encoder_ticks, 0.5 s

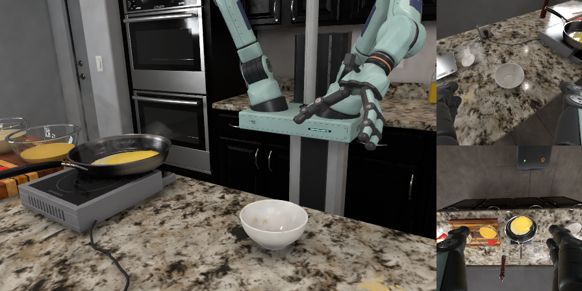R joints -11 10 2 52 -75 135 -135, 521 -356 1511, 24 -2 -97, 9 100 0, 152, tips 0 -92 177, 15 90 178, -15 90 178. L joints 16 28 -3 89 28 37 0, 766 367 1154, 65 -35 -68, -47 -88 0, 152, tips 0 108 166, 15 -107 168, -15 -107 168. Torso joints 592. Camera 1535 627 1371, -77 -57 -30, -59 81 -4
1925,2162,2066,2638,1191,3586,513,152,0,-92,177,15,90,178,-15,90,178,2231,2361,2011,3057,2366,2464,2048,152,0,108,166,15,-107,168,-15,-107,168,592

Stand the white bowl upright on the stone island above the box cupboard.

done
